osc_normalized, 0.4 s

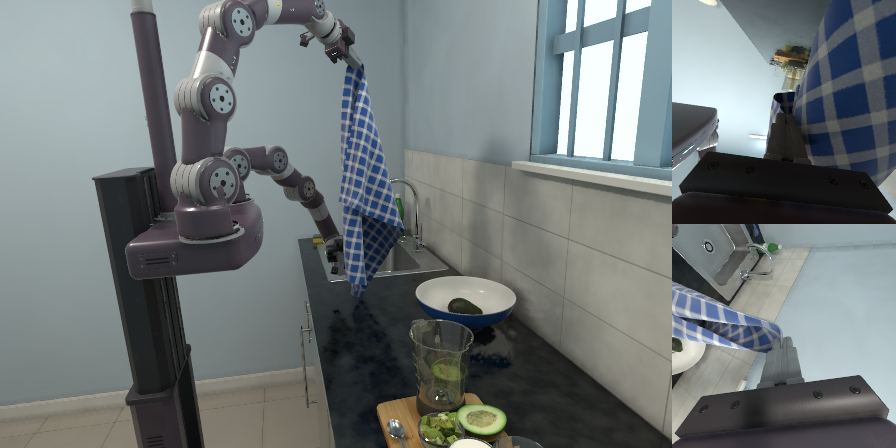R 453 211 1682, 61 63 -48, 14 52 85, 2. L 401 261 1057, 7 -99 -10, 100 7 0, 2. Camera 213 -1038 1513, 12 96 -24, 99 -14 -6

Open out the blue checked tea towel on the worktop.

[-0.027, -0.152, 0.021, 0.046, 0.064, -0.063, 1.00, 0.003, 0.106, 0.108, 0.098, -0.033, 0.021, 0.99]
